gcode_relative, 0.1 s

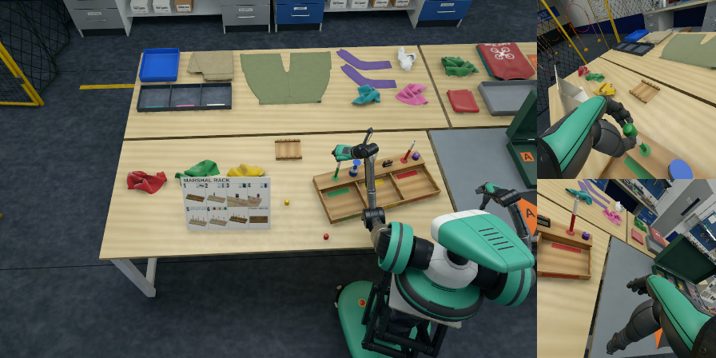R 451 -168 256, 0 0 -100, 100 0 0, 96, tips 15 -12 123, 21 106 124, 4 106 125, -13 107 122, -28 104 102. L 494 482 266, 31 0 -95, -3 -100 -1, 19, tips 15 -29 125, 24 -64 125, 6 -63 126, -10 -42 59, -21 -40 54. Base. Camera -625 506 1725, 51 16 -84, 30 -95 0

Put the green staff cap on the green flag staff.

T2 G91 G1 X0.8 Y0.6 Z-1.9 A0.3 B0.5 C0.0 S4.3
T2 M100 (little) -0.3 0.3 1.0
